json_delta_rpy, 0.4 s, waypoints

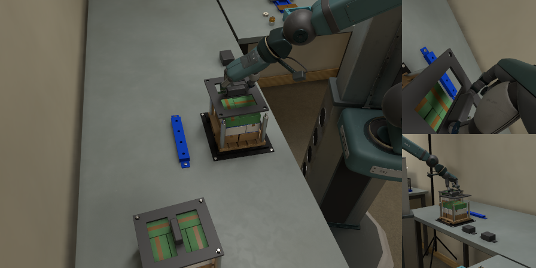R 13 -414 179, -34 -13 -93, 34 -94 1, 29, tips 15 16 124, 15 76 125, 7 44 63. Base. Camera 744 -416 769, -68 -9 -72, -12 99 -1

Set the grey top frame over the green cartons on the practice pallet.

{"arm": {"position": {"x": -13.4, "y": 10.6, "z": -16.7}, "rotation": {"roll": 0.3, "pitch": 0.4, "yaw": -1.6}, "grip": 0.14, "thumb": {"thumb_x": 1.0, "thumb_y": 11.5, "thumb_z": -2.0}, "index": {"index_x": 1.0, "index_y": -10.7, "index_z": -1.7}, "middle": {"middle_x": 0.0, "middle_y": 0.0, "middle_z": -0.1}}}
